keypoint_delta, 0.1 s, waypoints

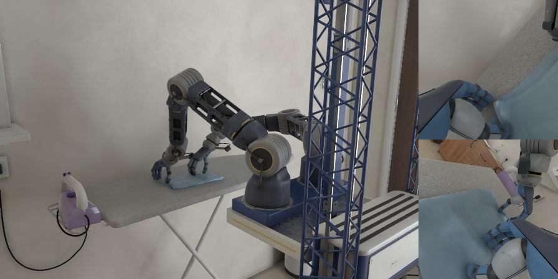R -48 603 1723, -10 99 -1, -78 -9 -62, 42, tips 13 13 104, 18 67 105, 3 67 105, -11 68 102. L -201 602 1637, -7 99 8, 68 10 -73, 44, tips 14 -12 104, 17 -69 106, 3 -69 105, -10 -69 102. Camera 1498, 0 25 97, 100 0 0

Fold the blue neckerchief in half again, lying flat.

R501501500503501503496501498t500494501i500500500m500500500r500500500 L499502495504500493496500503t495507500i500500500m500500500r500500500
